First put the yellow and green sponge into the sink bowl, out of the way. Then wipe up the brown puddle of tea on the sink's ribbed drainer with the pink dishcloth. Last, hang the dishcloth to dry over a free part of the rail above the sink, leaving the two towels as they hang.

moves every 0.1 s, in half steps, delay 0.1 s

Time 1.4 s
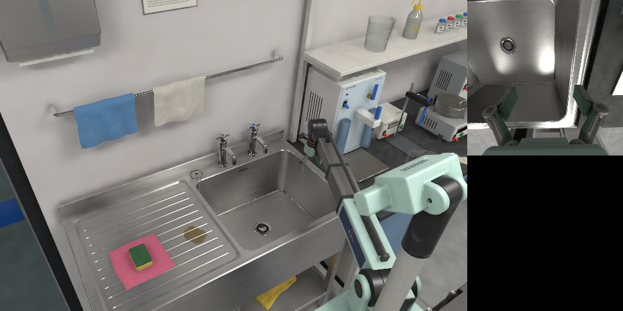C539 R598794599500600500586500551096e601741575

hold
R491500495
R478500486
R453500469
R426498451
R406498438
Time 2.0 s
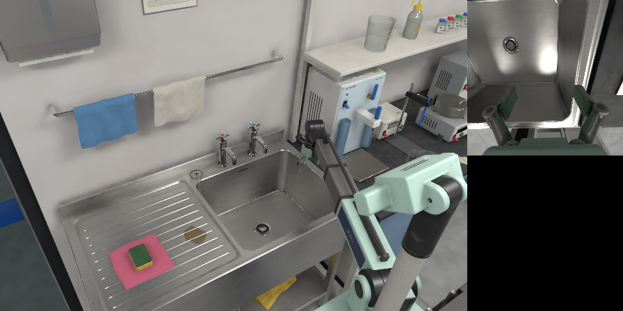C539 R593794596500600500586500551096e598741572

R392496431
R388498429
R386498428
R389498427
R389496427
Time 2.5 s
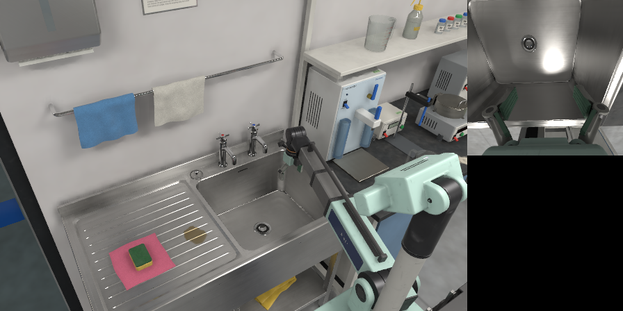C539 R569794581500600500586500551096e579740559

R387496427
R386496428
R386498428
R388498429
R389498427
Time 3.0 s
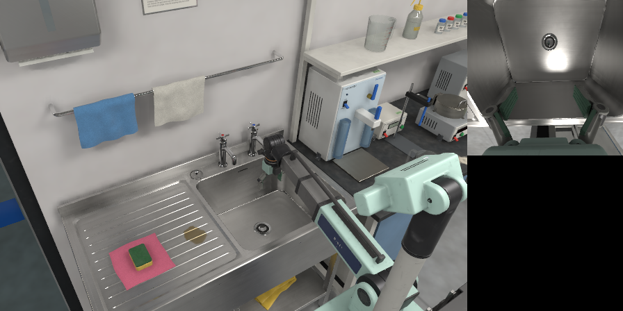C539 R545793565500600500586499551096e558740544

R389496427
R387496427
R386498428
R386498428
R389498427
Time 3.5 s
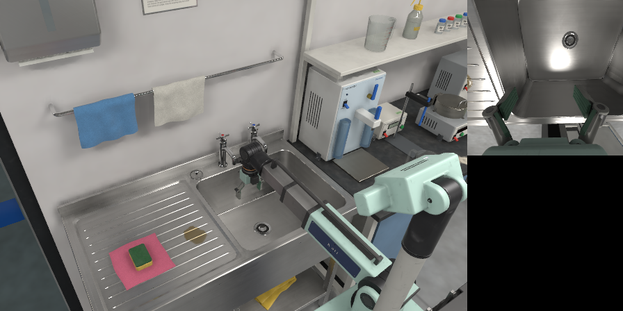C539 R520792549500600500586499551096e537739531

R389498427
R387498427
R386498428
R386496428
R388496429
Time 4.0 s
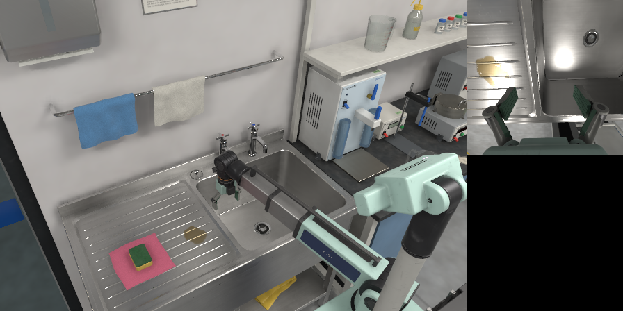C539 R495792534500600500586499551096e516739518

R389496427
R389498427
R387498427
R386498428
R386498428
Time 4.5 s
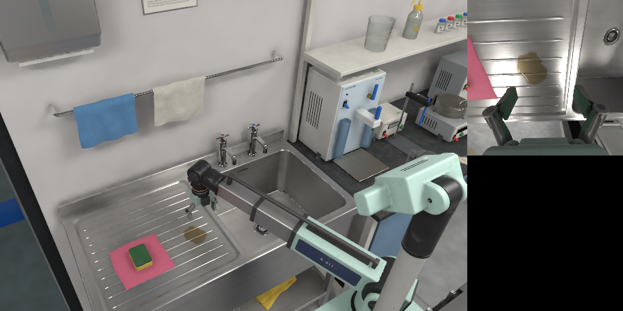C539 R471791518500600500586500551096e494738505

R388498429
R389498427
R387498427
R387498427
R386504428
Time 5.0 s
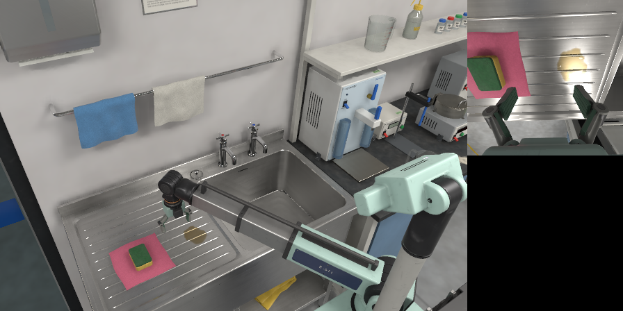C539 R446791502500600500586500551096e471737492

R388510429
R390520430
R395528433
R411530441
R434524457
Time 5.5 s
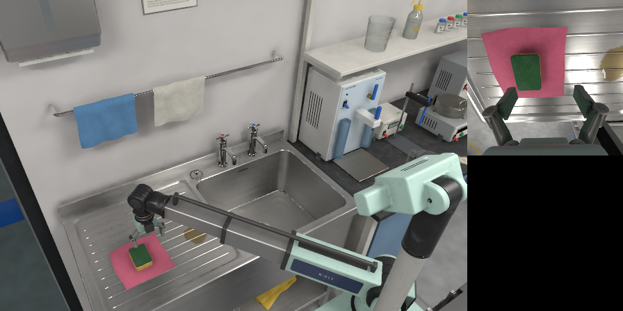C539 R423794487500600500586500551096e448740479

R459516475
hold
hold
hold
R500502500
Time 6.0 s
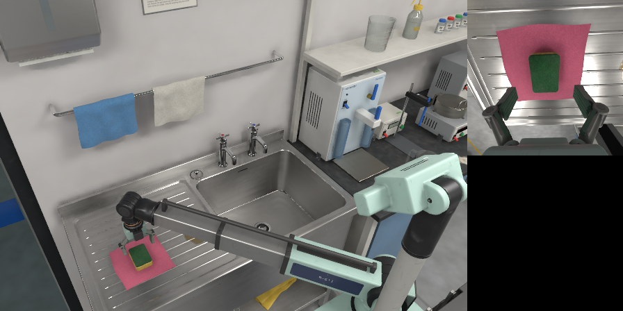C539 R415797482500600500586500551096e439743474

R499514502
R496528503500500500496
R495552504
R494566504500500500492
R496566503
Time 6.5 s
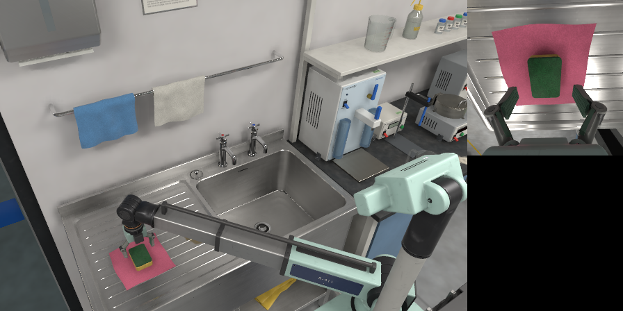C539 R415803483500600500586500551089e439747475

R497552501
R500530500
hold
hold
R500500500500500500460
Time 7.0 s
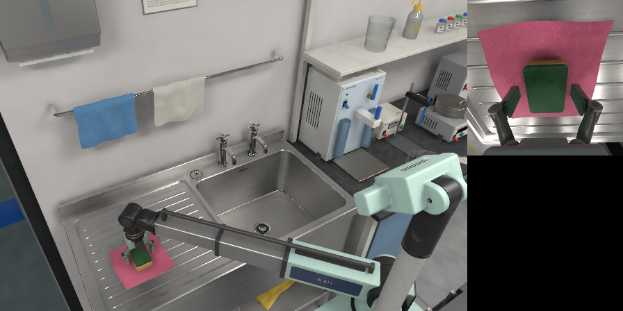C539 R415812483500600500586500551088e438755475

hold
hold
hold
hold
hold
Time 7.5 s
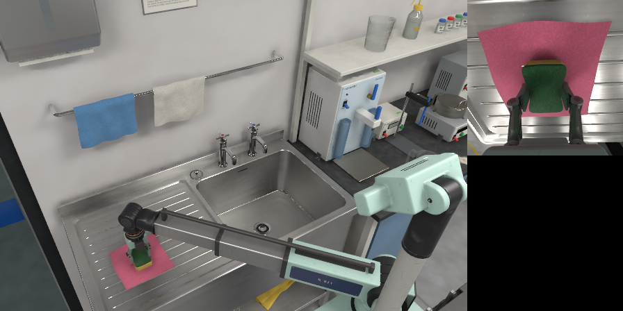C539 R415811483500600500586500551050e438755475

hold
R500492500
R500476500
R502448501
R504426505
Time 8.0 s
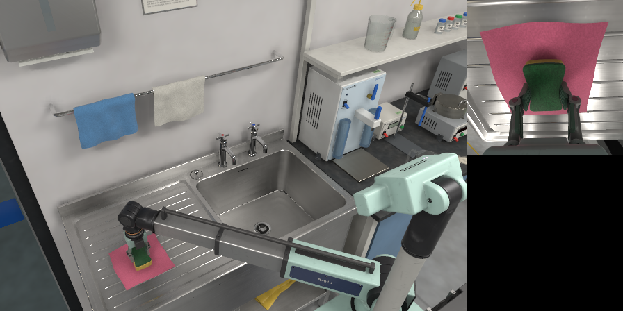C539 R415809483500600500586500551049e438754475

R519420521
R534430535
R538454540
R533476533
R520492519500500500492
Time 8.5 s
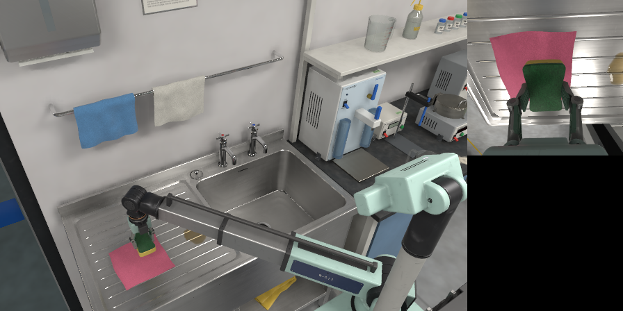C539 R420795488500600500586500551054e443741479

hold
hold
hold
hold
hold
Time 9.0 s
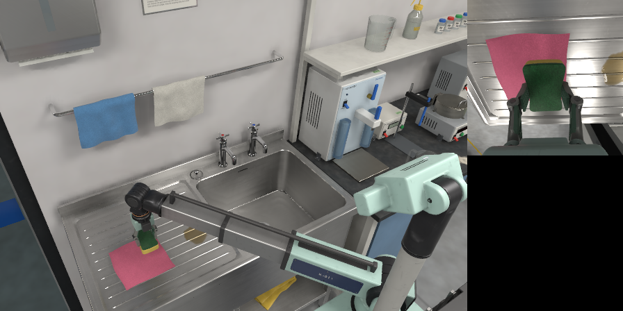C539 R422794490500600500586500551052e445740481

R510500512
R525500526
R551500551
R572500570
R587500585
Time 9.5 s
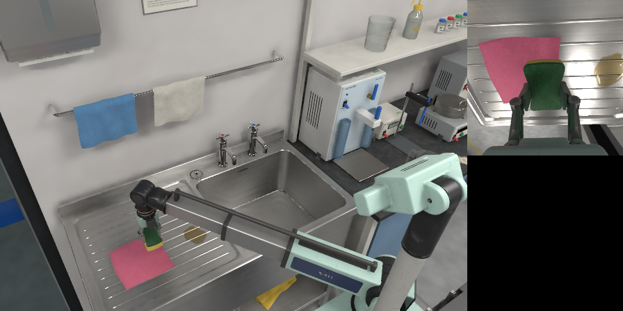C539 R427794495500600500586500551048e448740485

R592500592
R594500593
R593500595
R594500593
R596500594
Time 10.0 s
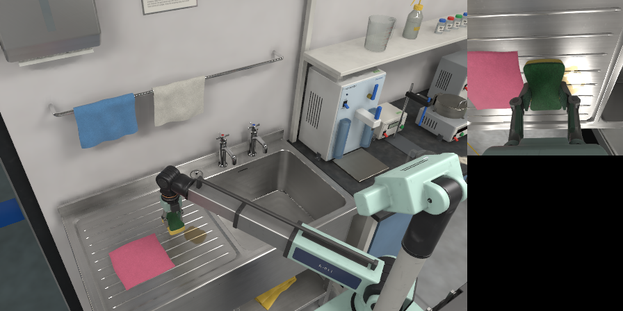C539 R447794515500600500586501551048e467740501

R596500594
R595500596
R595500596
R596500594
R596500594
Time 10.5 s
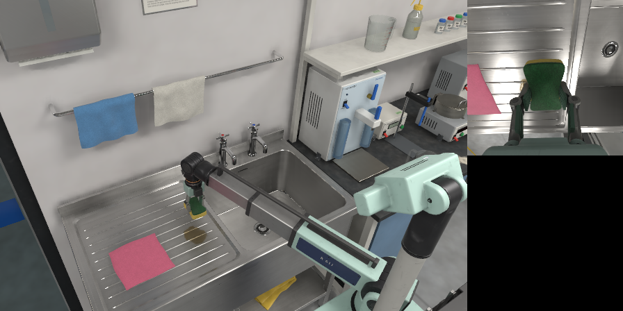C539 R467794536500600500586501551048e485740519

R594500593
R593500595
R594502593
R594508593
R592520592
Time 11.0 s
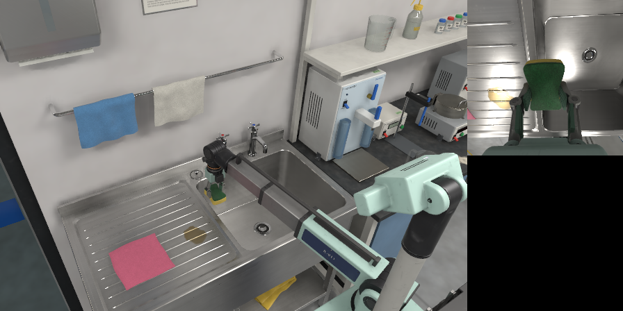C539 R488794557500600500586501551048e504740537

R586540587
R578562580
R561588565
R544608550
R527622532
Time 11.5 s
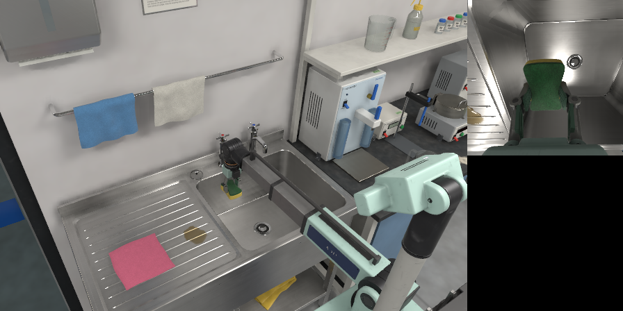C539 R505807574500600500586501551048e519749553

R513628518
R504632509
R500632504
R498632504
R498632504
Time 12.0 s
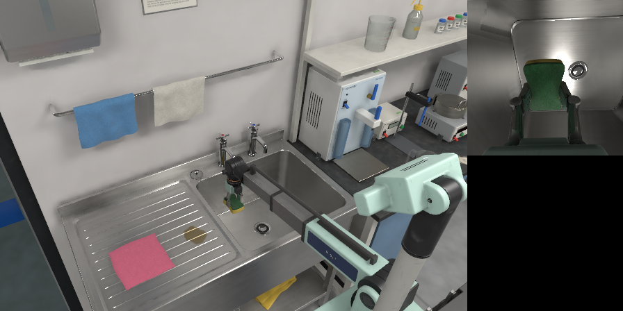C539 R507835578500600500586500551048e522773557

R498632504
R498632504
R498632504
R498626504
R499608502
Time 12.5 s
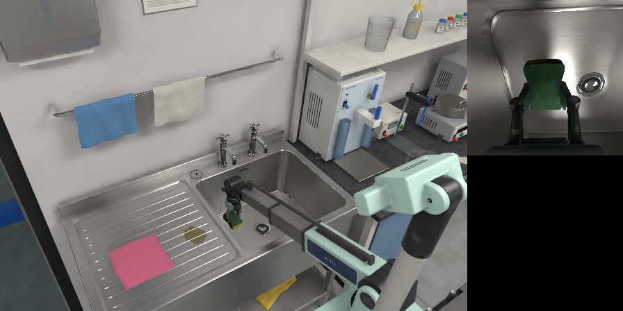C539 R507864579500600500586500551048e521799558

R499586502
R500564500
R500548500
R500528500
R500512500
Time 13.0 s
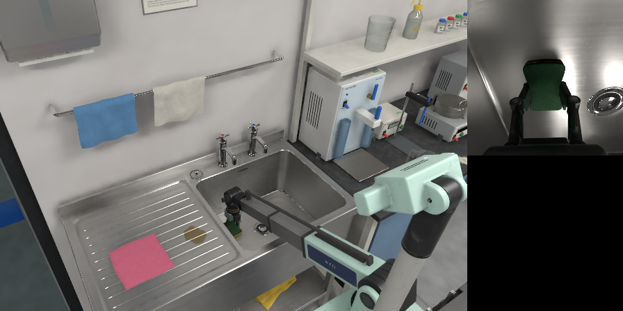C539 R507880579500600500586500551048e520815559

R500506500500500500496
R500504500500500500509
hold
R500504500
hold
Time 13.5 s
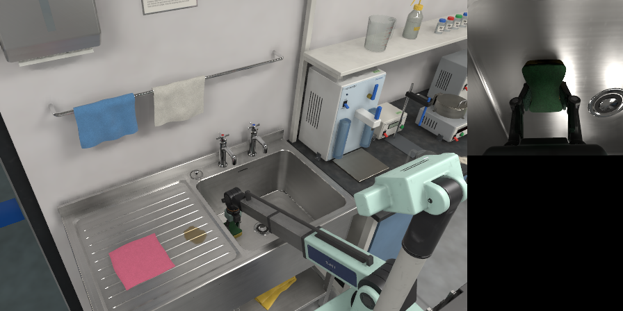C539 R507881579500600500586500551049e520816559

hold
hold
R500504500500500500532
hold
hold
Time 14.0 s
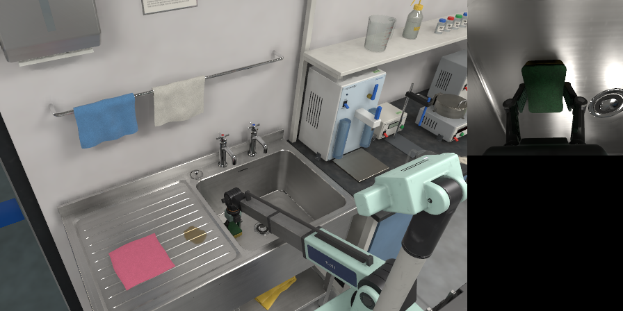C539 R507881579500600500586500551072e520817559

hold
R500490500
R501474498
R501446498
R501412498
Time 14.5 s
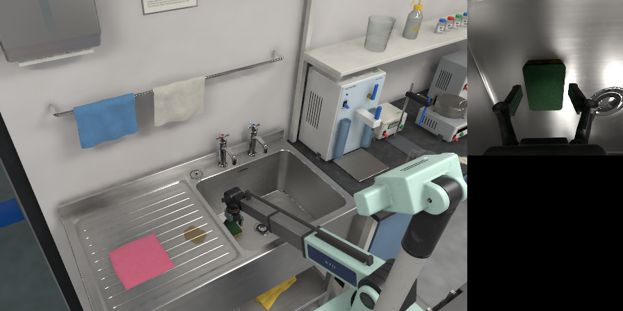C539 R507879579500600500586500551081e520816559

R501386498
R502372496
R503366495
R502364496
R502364496
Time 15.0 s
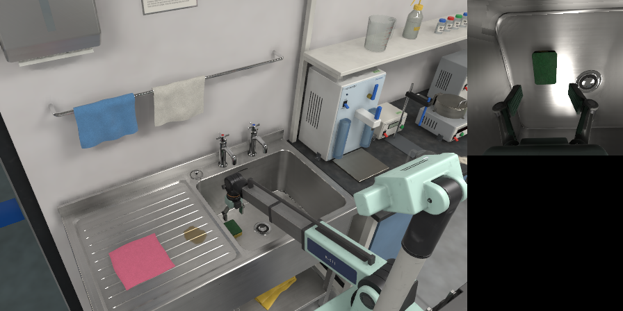C539 R507853578500600500586500551081e521795558

R502366496
R502366496
R500366496
R494366490498498499500
R484370483498494499500
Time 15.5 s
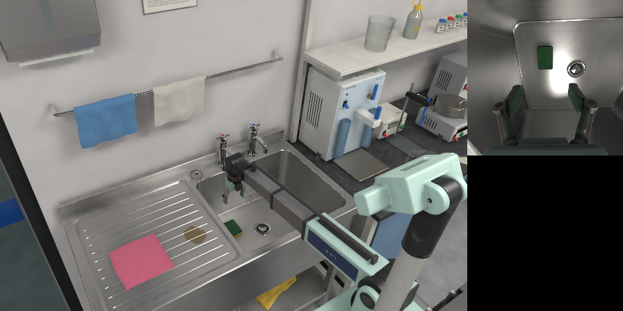C539 R507824577500600500586500551081e522769557

R465380471500488500496
R444394456500482500500
R423416440500476500492
R409442429500472500500
R398468423500468500496
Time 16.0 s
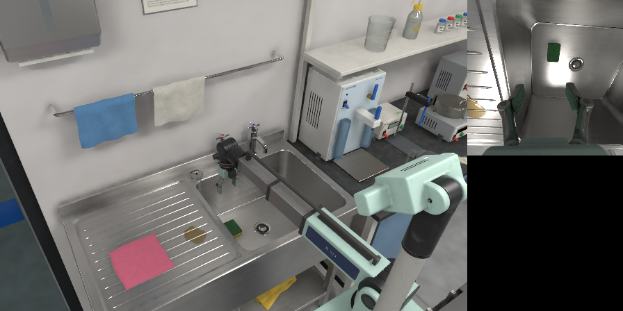C539 R497800568500600500580500561073e514747550

R393488419498466499500
R391498419498466499496
R391502419500466500500
R392504418500466500497
R392504418499466502500
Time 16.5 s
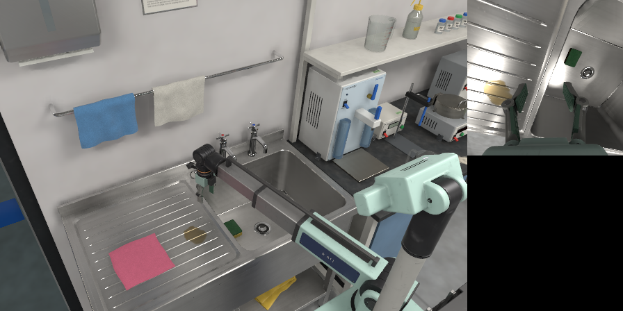C539 R474798551501600500562499579063e494743536

R392504418499466502496
R391504419499466502500
R392504418500466500496
R392504418500466500500
R392506418500468500497
